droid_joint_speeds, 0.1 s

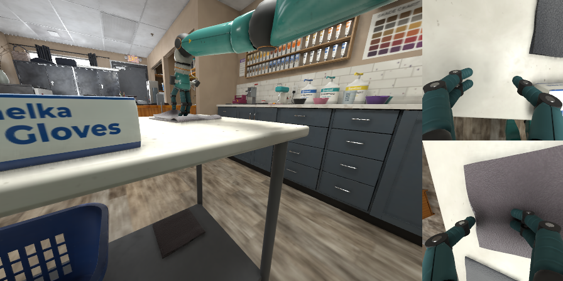R joints 118 56 -74 48 -90 78 13, 753 -285 885, 32 4 -95, -94 -11 -32, 62, tips 0 -39 145, 12 40 146, -12 39 146. L joints 90 82 -24 116 -90 109 -35, 498 290 972, 30 0 -95, 1 -100 0, 70, tips 0 44 146, 12 -42 147, -12 -43 147. Torso joints 336. Head -34 14. Camera 166 -53 907, 80 -55 -25, -56 -83 0

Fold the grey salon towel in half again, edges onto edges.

[0.04, -0.21, 0.04, -0.41, -0.02, -0.16, -0.20, 0.52, 0.000, 0.000, 0.000, 0.000, -0.014, -0.002, 0.000, 0.000, 0.000, 0.00, 0.00, 0.00, 0.00, 0.00, 0.00, 0.00, 0.45, 0.000, 0.000, 0.000, 0.000, 0.000, 0.000, 0.000, 0.000, 0.000, 0.000, 0.00, 0.00]
